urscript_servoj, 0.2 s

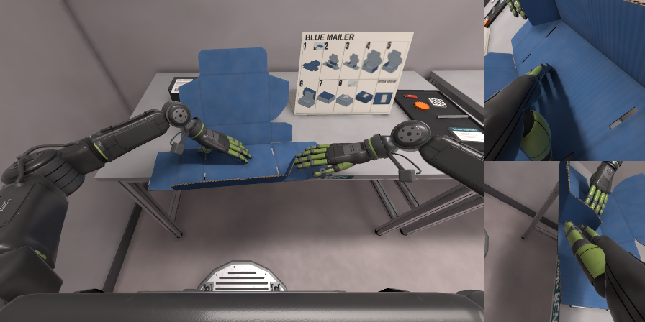R joints 47 73 -55 106 113 -61 -59, 404 -270 836, 2 10 -99, 22 97 10, 29, tips 55 104 74, 27 144 97, 5 152 104, -18 144 97, -40 123 85. L joints 68 36 -75 89 95 -64 -46, 480 79 811, 3 4 -100, 2 100 4, 96, tips -21 27 105, 27 -142 97, 5 -156 98, -17 -145 97, -39 -125 84. Torso joints 347. Base. Head 0 52. Camera 95 -3 1309, 62 0 -79, 0 -100 0
servoj([0.8277, 1.2753, -0.9612, 1.8417, 1.9715, -1.0571, -1.0239]) # right
rq_move(179) # right
set_thumb([0.055, 0.104, 0.074]) # right
set_index([0.027, 0.144, 0.097]) # right
set_middle([0.005, 0.152, 0.104]) # right
set_ring([-0.018, 0.144, 0.097]) # right
set_little([-0.040, 0.123, 0.085]) # right
servoj([1.1858, 0.6322, -1.3077, 1.5567, 1.6665, -1.1245, -0.8048]) # left
rq_move(0) # left
set_thumb([-0.021, 0.027, 0.105]) # left
set_index([0.027, -0.142, 0.097]) # left
set_middle([0.005, -0.156, 0.098]) # left
set_ring([-0.017, -0.145, 0.097]) # left
set_little([-0.039, -0.125, 0.084]) # left
set_torso([0.347])
set_base([0.000, 0.000, 0.0000])
set_head([-0.0012, 0.9080])

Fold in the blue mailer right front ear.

servoj([0.8768, 1.2011, -0.9602, 1.7886, 1.9468, -1.1470, -1.0419]) # right
rq_move(177) # right
set_middle([0.003, 0.153, 0.102]) # right
set_ring([-0.018, 0.145, 0.096]) # right
set_little([-0.040, 0.123, 0.084]) # right
servoj([1.1759, 0.6254, -1.3222, 1.5367, 1.6646, -1.1374, -0.8122]) # left
set_thumb([-0.015, 0.023, 0.111]) # left
set_index([0.025, -0.139, 0.100]) # left
set_middle([0.008, -0.144, 0.112]) # left
set_little([-0.039, -0.125, 0.083]) # left
